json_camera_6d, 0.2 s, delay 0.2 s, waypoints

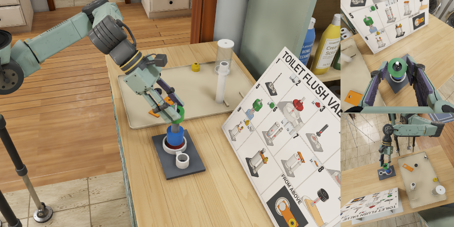R 9 -13 849, 64 70 33, -35 64 -69, 45. Base. Camera 1565, 1 -75 -66
{"arm": {"position": [0.009, -0.013, 0.849], "rotation": [0.689, -0.325, -0.647, -0.345, 0.638, -0.688], "gripper": 0.045}, "base": [0.000, 0.000, 0.000]}

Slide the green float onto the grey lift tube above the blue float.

{"arm": {"position": [0.009, 0.013, 0.872], "rotation": [0.689, -0.325, -0.648, -0.345, 0.639, -0.687], "gripper": 0.039}, "base": [0.000, 0.000, 0.000]}
